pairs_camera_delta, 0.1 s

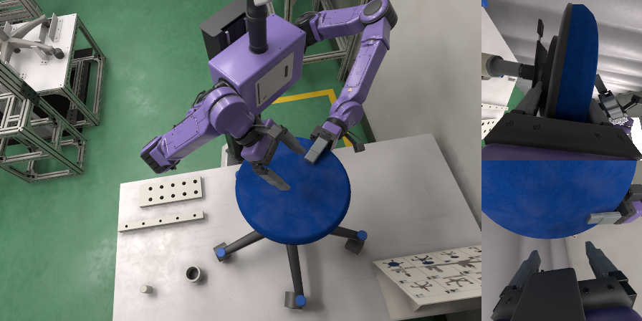R 116 16 697, 70 56 44, 43 -83 37, 90. L 189 10 827, -60 74 -31, -10 -45 -89, 68. Base. Camera 1211, -9 -45 -89

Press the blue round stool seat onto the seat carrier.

R: position x=+0 y=-1 z=+0 | L: position x=+2 y=+4 z=+8 rotation rx=-1.1 ry=-0.8 rz=+0.6 grip=-10 | base forward=+0 left=+0 turn_left=+0.0
